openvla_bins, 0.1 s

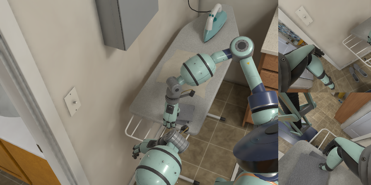R 174 131 1478, 25 33 91, -36 90 -23, 36, tips 15 21 124, 21 72 125, 4 72 125, -12 73 122. L 50 247 1174, 8 67 74, 89 29 -36, 96, tips 15 12 123, 21 -106 124, 4 -106 125, -13 -107 122. Camera 2097, -8 -67 -74

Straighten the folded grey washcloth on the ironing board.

128 128 129 128 128 128 76 128 130 128 128 126 128 128 126 128 128 126 128 128 128 128 128 128 128 255 128 128 128 128 128 128 128 128 128 128 128 128
